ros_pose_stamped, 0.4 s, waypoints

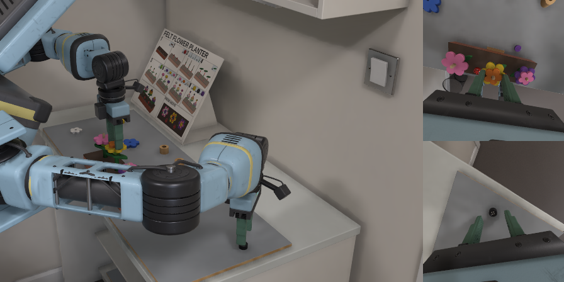R 515 -434 52, 0 0 -100, -84 -55 0, 48. L 449 -1 136, 0 0 -100, -16 -99 0, 37. Base. Camera -214 -1161 784, 59 68 -44, 76 -65 1
right_pose: {position: {x: 0.5153, y: -0.4343, z: 0.0521}, orientation: {x: 0.880, y: -0.476, z: -0.001, w: 0.002}}
right_gripper: {position: 0.0476}
left_pose: {position: {x: 0.4488, y: -0.0008, z: 0.1364}, orientation: {x: 0.997, y: -0.082, z: 0.000, w: 0.001}}
left_gripper: {position: 0.0366}
base: {forward: 0.0000, left: 0.0000, turn_left: 0.000}

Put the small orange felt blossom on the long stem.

right_pose: {position: {x: 0.5154, y: -0.4342, z: 0.0520}, orientation: {x: 0.880, y: -0.476, z: -0.001, w: 0.002}}
left_pose: {position: {x: 0.4487, y: -0.0006, z: 0.1355}, orientation: {x: 0.997, y: -0.082, z: 0.000, w: 0.001}}
left_gripper: {position: 0.0506}
base: {forward: 0.0000, left: 0.0002, turn_left: 0.000}
